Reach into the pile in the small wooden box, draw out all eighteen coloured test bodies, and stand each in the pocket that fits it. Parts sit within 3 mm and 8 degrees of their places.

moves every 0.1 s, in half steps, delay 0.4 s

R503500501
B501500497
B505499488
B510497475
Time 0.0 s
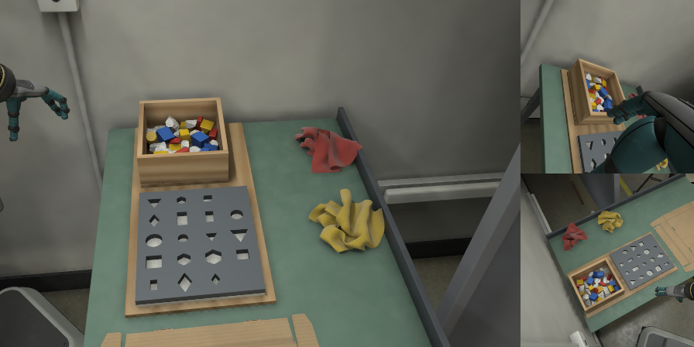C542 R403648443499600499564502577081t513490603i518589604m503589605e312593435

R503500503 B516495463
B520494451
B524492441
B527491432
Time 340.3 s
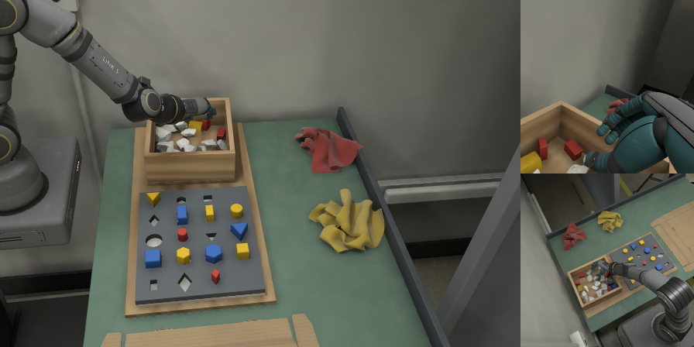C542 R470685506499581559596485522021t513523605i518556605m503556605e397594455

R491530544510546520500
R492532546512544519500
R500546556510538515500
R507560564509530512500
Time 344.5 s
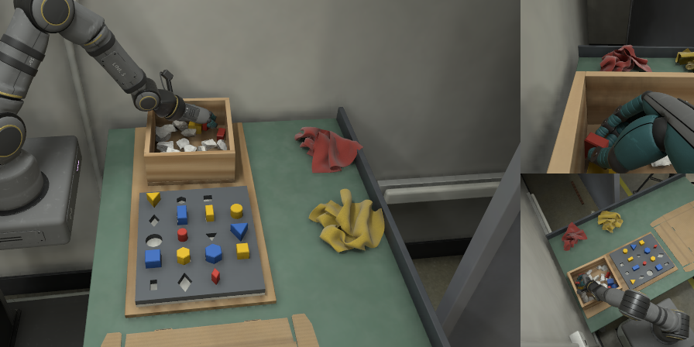C542 R473709533515576564595507470010t513528605i518552605m503550605e402609484

Rt501514495i499492497m500494497
hold
hold
R500494496i500491497
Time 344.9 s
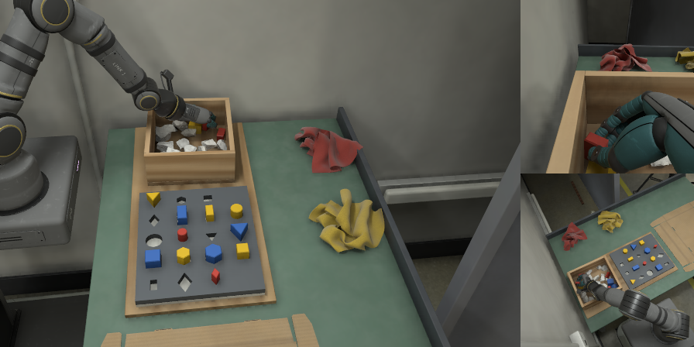C542 R473709533514576563595508470009t513529604i518551605m504550606e402609484

R499484492
R500468483
R500452472502500499500
R508444452506498498500
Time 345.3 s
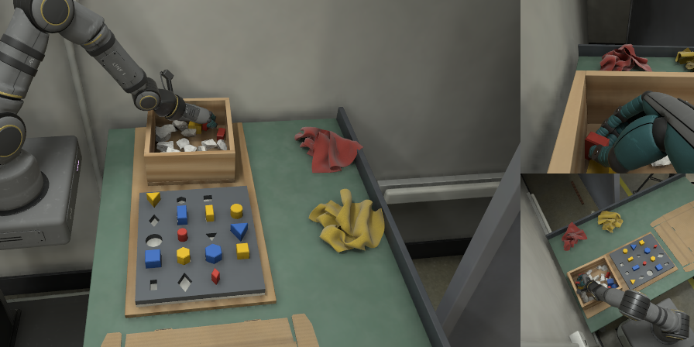C542 R473709533514576563595508470008t513530604i517551605m503550605e402609485

R515442432509494496500
R525444414513492495500
R531448401515488494500
R531450390515488494500
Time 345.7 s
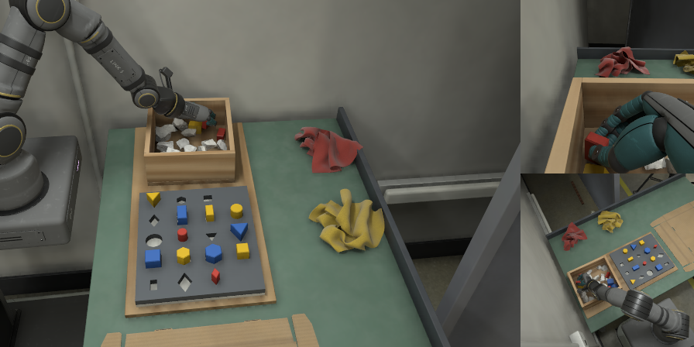C542 R472705531514576564595508470008t513530604i518551605m503550605e401607482

R527450379516486496500
R519452375514486497500
R513456375512484498500
R507460378509484496500
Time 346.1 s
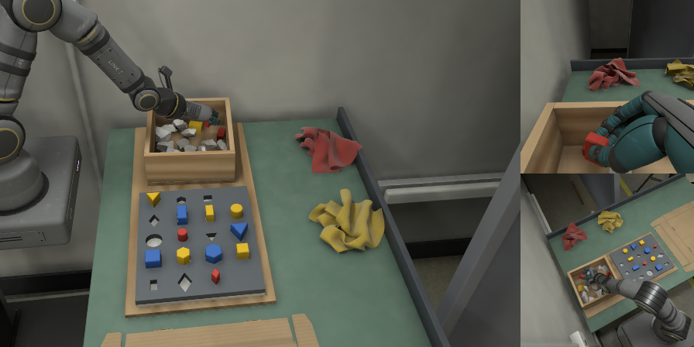C542 R475697520514572568596507473008t513530604i518551605m503550605e403600469

R503462379507484497500
R501464378506486498500
R498468377504486499500
R495472374502486499500
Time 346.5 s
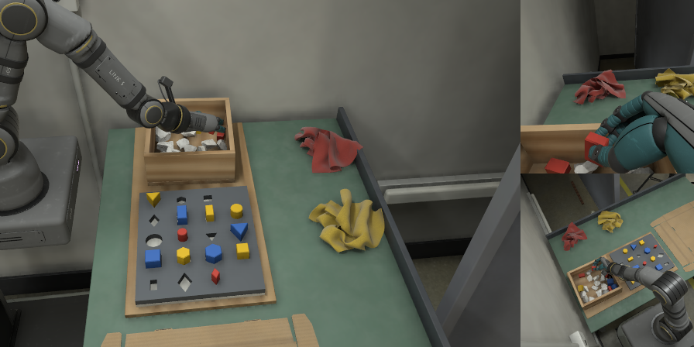C542 R479689502511566574598506480008t513530604i518551605m503550605e403596454

R491474373500484500500
R484480372499484498500
R478488374497484499500
R474500375496486500500
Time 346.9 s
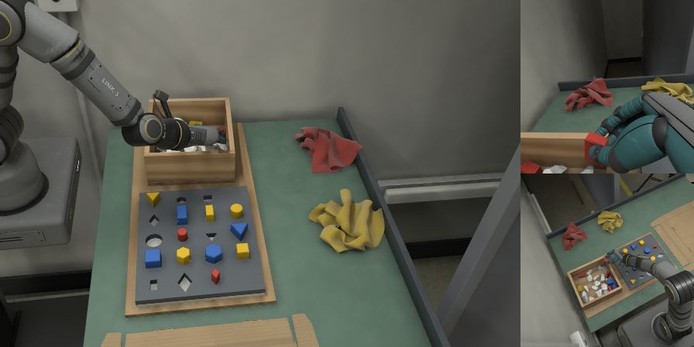C542 R480683483506563577599505488007t513530604i518550605m503550605e400595447

R473508378493486498500
R472516380493486498500
R470520381492486497500e535520468
R466526382490486497500
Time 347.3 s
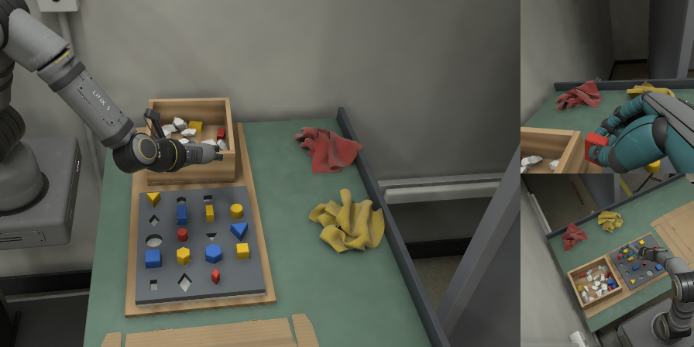C542 R477679464501563578600504496007t513530604i518550605m503550605e399595442

R464530383490486497500
R461540384489486498500
R458546383489488498500
R457548386488488496500
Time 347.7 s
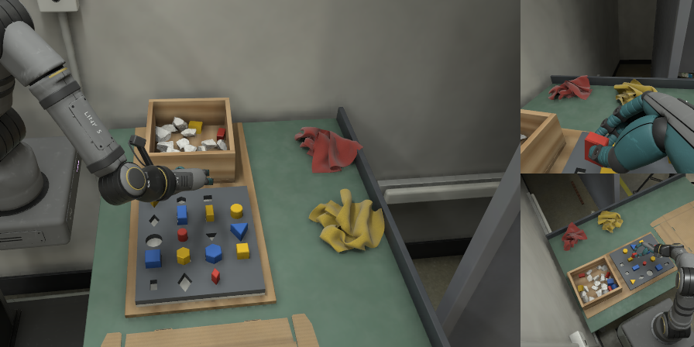C542 R473681445496566575600503503007t513530604i518550605m503550605e402597437

R458546388490488495500
R459548391490488495500
R460550395490488495500
R467552412490490495500
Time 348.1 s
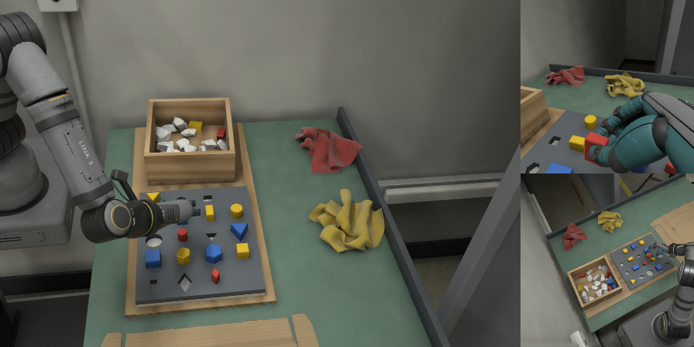C542 R467687427492570571599501510007t513530604i518550605m503550605e408601430

R474552431492492497500
R482546458
R490538478
hold
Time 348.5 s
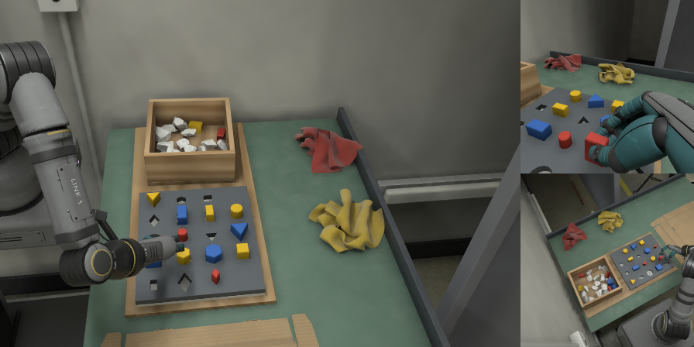C542 R461693412490573567599500516007t513530604i518550605m503550605e413608421

R499512498497500499500
hold
hold
hold
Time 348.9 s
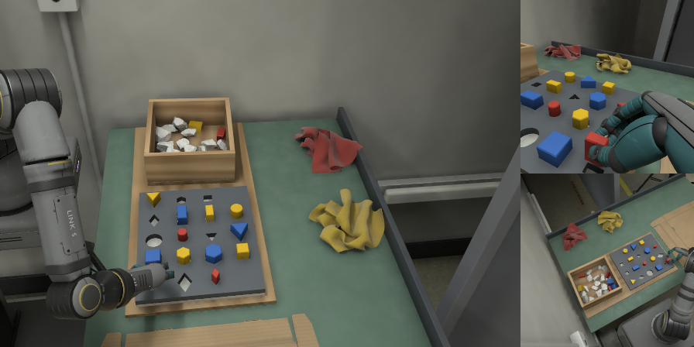C542 R457702401488576564598498520007t513530604i518550605m503550605e416614415

Rt501512496
hold
hold
hold
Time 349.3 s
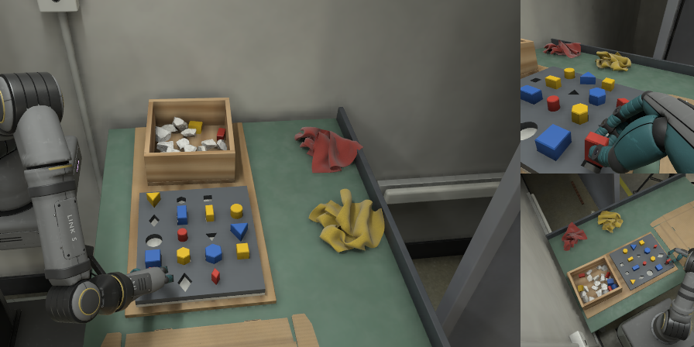C542 R457704400488577563598498520007t513530604i518550605m503550605e416615415

R501500502
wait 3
R499502503
R497504503502502499500
R497506503
R497508503504504499500
R496510501504504499500
R496510501
hold
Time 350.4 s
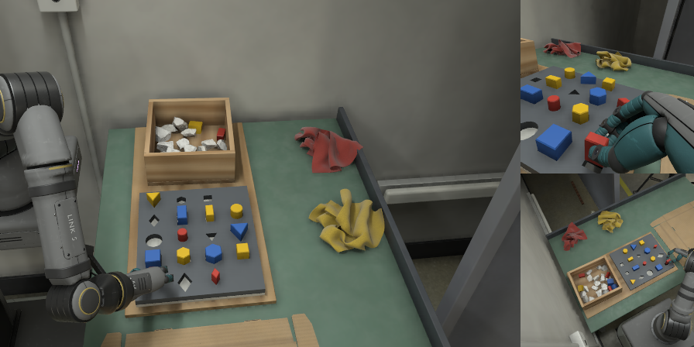C542 R457704401489577563598498520007t513530604i518550605m503550605e416615415

hold
hold
hold
hold
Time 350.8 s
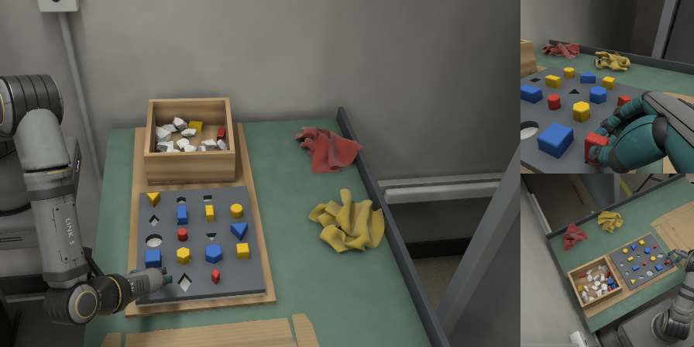C542 R456705401490576565598497518007t513530604i518550605m503550605e416616414

R502502499502500499500
R502504499
R502506499
R502510499
R500512500
R499514498
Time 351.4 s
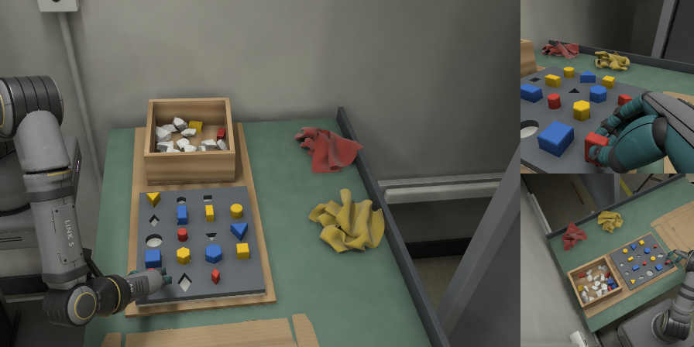C542 R456706401491575565598497518007t513530604i518550605m503550605e416616413

R499514498
R499512498
R500512500500502500500
hold
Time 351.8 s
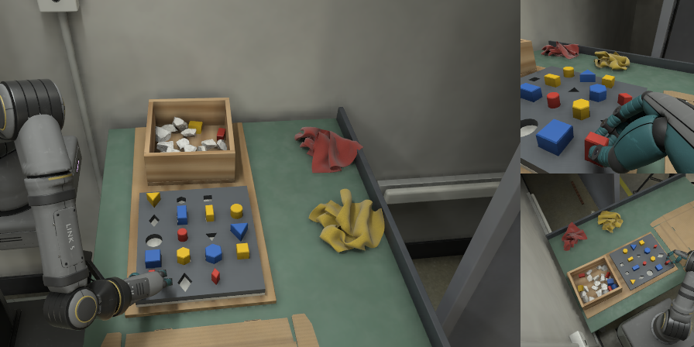C542 R456707401491575566598496518007t513530604i518550605m503550605e417617413

hold
hold
hold
Rt501509498i499493498m500496499
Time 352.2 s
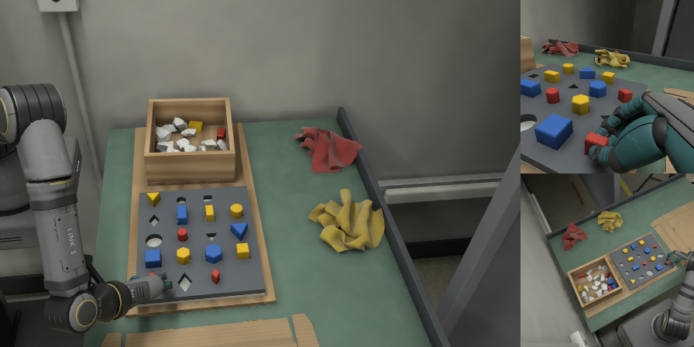C542 R456709401491575566598496518007t513530604i518550605m503550605e418619412

Rt500503499i500498499m500498499
Rt500499500i500501500m500501500
Ri500502500
Rt500499500i500502500m500502500
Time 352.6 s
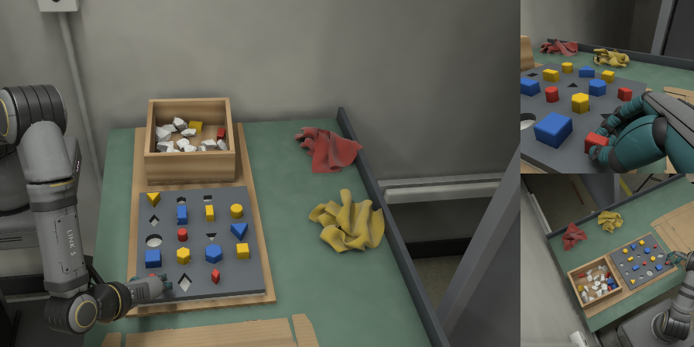C542 R456710401492575566598496517007t513530604i518550605m503550605e418619412

Rt500498500i500503500m500503500
Rt500493500i500506500m500506500
Rm500506500
hold
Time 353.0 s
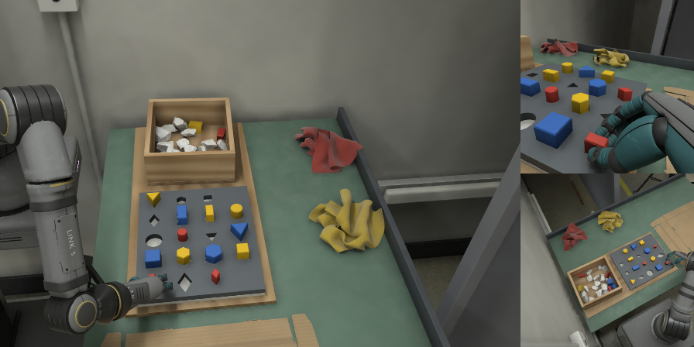C542 R456710401492575566598496517011t513528605i518552605m503551605e418619412

Rt500497500
hold
hold
hold
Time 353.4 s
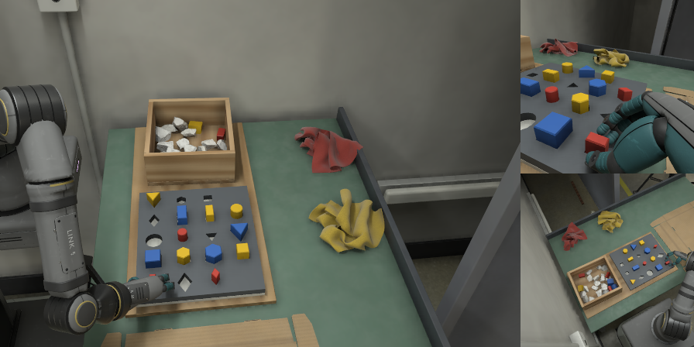C542 R456710401492575566598496517022t513523605i518557605m503557605e418619412

R500490500
R500478500500498500500
R500464506499496498500
R504456516499490498500
R511460530500478494500
R519468544499468492500
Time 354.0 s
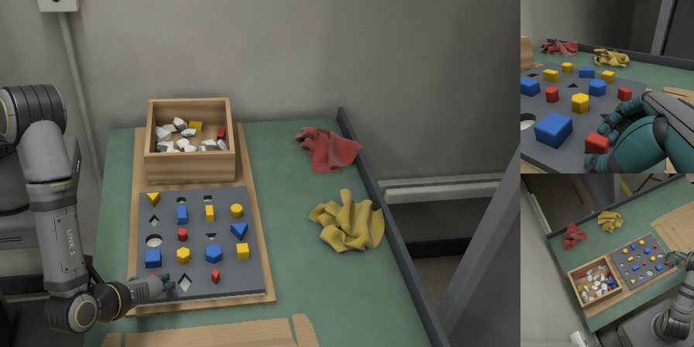C542 R456709401492575566598496517025t513521605i518558605m503558605e418619412

R526474563500460489500
R528476575502456489500
R531472587501454487500
R530468591501454487500
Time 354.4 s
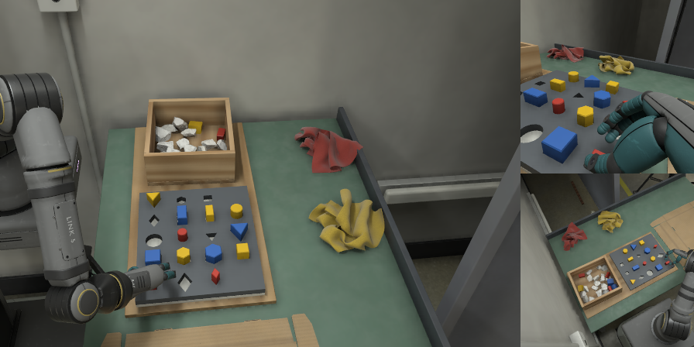C542 R457703403489575565597494523025t513521605i518558605m503558605e416615414

R528468596501454487500
R525468600502454489500
R525466606502452489500
R527462612500452487500
